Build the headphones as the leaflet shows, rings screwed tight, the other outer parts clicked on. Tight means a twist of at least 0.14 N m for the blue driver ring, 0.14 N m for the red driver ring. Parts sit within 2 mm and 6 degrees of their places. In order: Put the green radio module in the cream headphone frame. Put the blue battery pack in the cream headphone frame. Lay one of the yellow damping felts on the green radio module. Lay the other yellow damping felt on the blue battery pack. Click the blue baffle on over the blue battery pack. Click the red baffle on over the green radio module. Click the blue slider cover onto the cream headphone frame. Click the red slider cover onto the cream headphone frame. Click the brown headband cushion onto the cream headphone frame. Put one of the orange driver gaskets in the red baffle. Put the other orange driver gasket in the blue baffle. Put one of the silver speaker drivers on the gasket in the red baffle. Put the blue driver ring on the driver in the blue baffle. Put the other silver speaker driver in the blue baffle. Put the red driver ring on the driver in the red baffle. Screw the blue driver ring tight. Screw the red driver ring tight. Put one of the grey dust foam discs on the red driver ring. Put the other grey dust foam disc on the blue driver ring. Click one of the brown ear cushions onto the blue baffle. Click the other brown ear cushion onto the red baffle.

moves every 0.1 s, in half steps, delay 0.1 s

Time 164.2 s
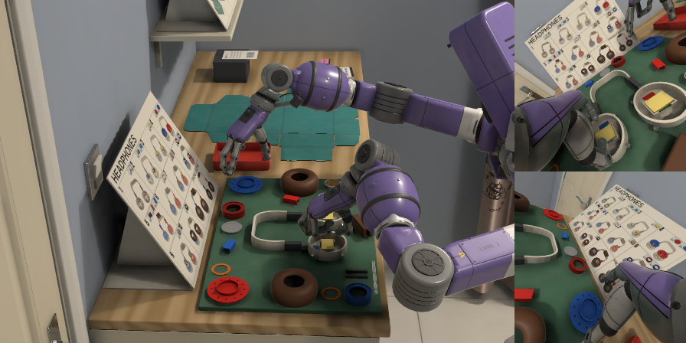C529 R490730672500600500419500441096t516488623i524605624m507606626r490540566e578701692 L533737600503600500600497495021t517478606i517428607m506457574r490460566e570711528

L481460456499510504500
L482470460499510504500
L486478471501508504500
L492488484
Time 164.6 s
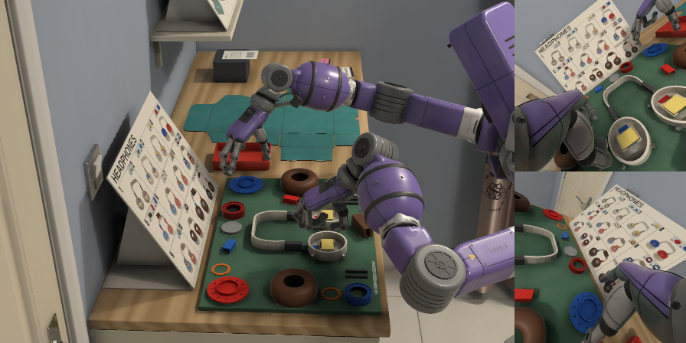C529 R490730672500600500419500441096t516488623i524605624m507606626r490540566e578701692 L529728592501600500599499488021t517478606i517428607m506457574r490460566e573708522

L497496492
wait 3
Li500500501
Lt501502505i500496507m500500505
Lt501512514i501485516m499497523
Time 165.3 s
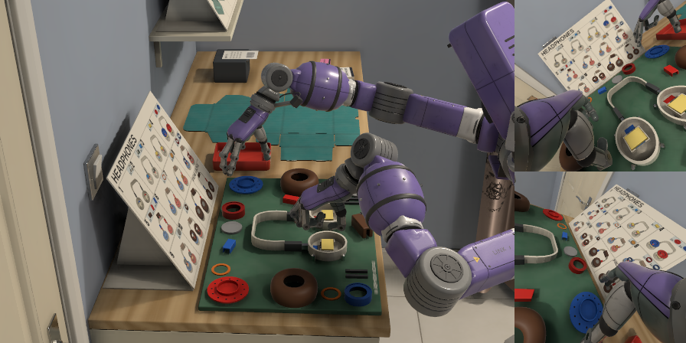C529 R490730672500600500419500441096t516488623i524605624m507606626r490540566e578701692 L528727590500600500599500487021t517478606i517428607m506457574r490460566e574707520

Lt500524517i504474516m499474544
Lt499530511i506473509m500449545
Lt500522504i506483502m501441527
Lt498511500i504493499m501463507
